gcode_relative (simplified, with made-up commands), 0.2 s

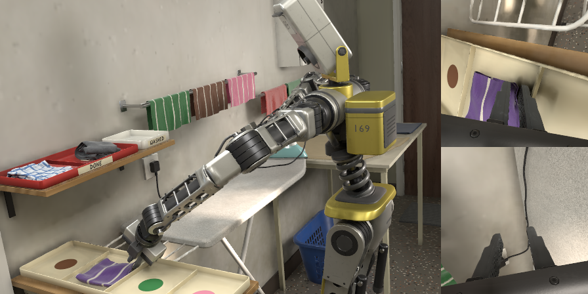R 501 -121 1035, 86 9 -50, -50 -5 -86, 35. L 418 583 909, 65 -17 -75, -76 -5 -65, 13. Base. Camera -519 1482 1513, 55 -80 -24, -84 -54 -10

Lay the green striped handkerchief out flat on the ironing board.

T2 G91 G1 X0.4 Y-0.9 Z0.7
